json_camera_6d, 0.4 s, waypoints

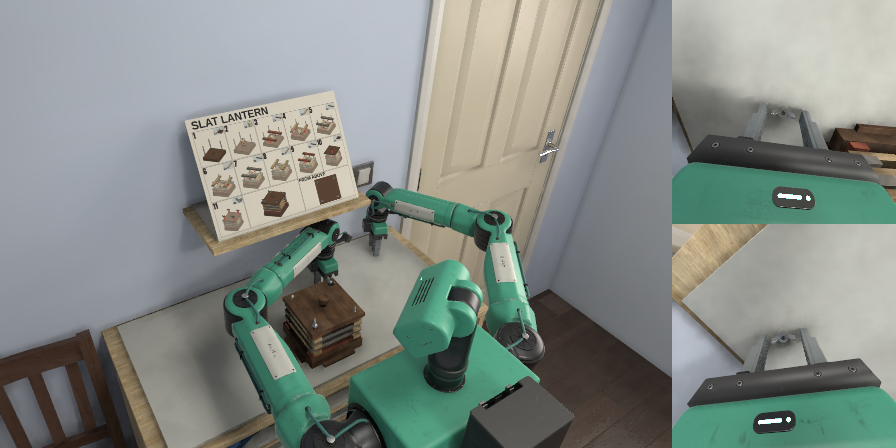R 129 79 1817, -4 82 58, 19 57 -80, 48. L -43 187 1647, -4 82 58, 48 52 -70, 48. Base. Camera 1139, 4 -81 -58
{"right": {"position": [0.129, 0.079, 1.817], "rotation": [0.980, -0.078, 0.181, 0.193, 0.573, -0.797], "gripper": 0.048}, "left": {"position": [-0.043, 0.187, 1.647], "rotation": [0.874, -0.251, 0.416, 0.485, 0.520, -0.703], "gripper": 0.048}, "base": [0.000, 0.000, 0.000]}

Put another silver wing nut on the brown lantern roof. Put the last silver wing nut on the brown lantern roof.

{"right": {"position": [0.130, 0.079, 1.817], "rotation": [0.980, -0.078, 0.181, 0.193, 0.573, -0.797], "gripper": 0.000}, "left": {"position": [-0.043, 0.187, 1.648], "rotation": [0.874, -0.250, 0.417, 0.485, 0.519, -0.704], "gripper": 0.008}, "base": [0.000, 0.000, 0.000]}
